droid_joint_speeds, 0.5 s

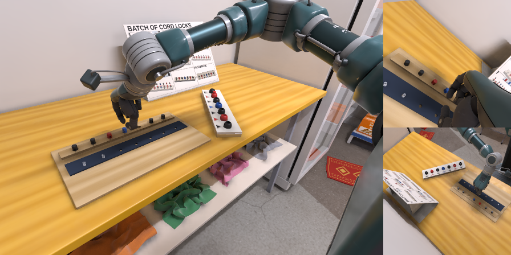R joints 108 21 -109 101 -114 72 -89, 575 28 71, 0 -1 -100, 100 -8 0, 6, tips 18 32 107, 18 62 108, 6 43 74, -10 40 66, -21 39 59. Torso joints 529. Base. Camera 138 249 367, 57 -62 -53, -71 -70 4

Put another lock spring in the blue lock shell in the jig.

[-0.19, -0.27, 0.00, -0.21, -0.12, -0.24, -0.18, 0.93, 0.000, 0.000, 0.000, 0.000, 0.000, 0.000, 0.000, 0.000, 0.000, 0.000, 0.000, 0.000, 0.000, 0.000, 0.000, 0.000, 0.000, 0.000, 0.000]
